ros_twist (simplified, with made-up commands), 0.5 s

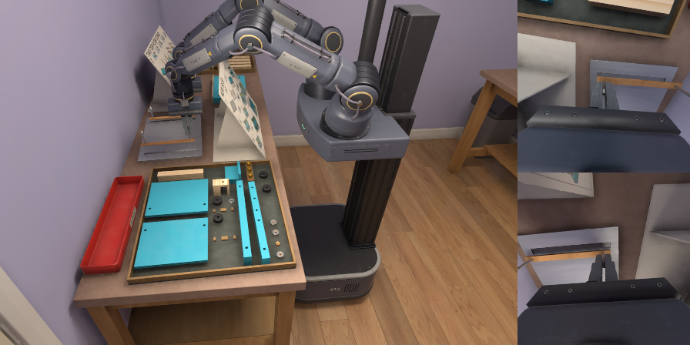R 601 -203 72, 0 0 -100, -100 -7 0, 5. L 586 36 101, 0 0 -100, 100 6 0, 5. Base. Camera 429 1066 713, -7 -78 -62, -100 9 0

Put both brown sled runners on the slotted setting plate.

right_twist: {linear: {x: 0.000, y: 0.003, z: 0.001}, angular: {x: 0.00, y: 0.00, z: 0.00}}
right_gripper: {position: 0.001}
left_twist: {linear: {x: 0.000, y: 0.003, z: 0.000}, angular: {x: 0.00, y: 0.00, z: 0.00}}
left_gripper: {position: 0.000}
cmd_vel: {linear: {x: -0.002, y: -0.029}, angular: {z: 0.000}}
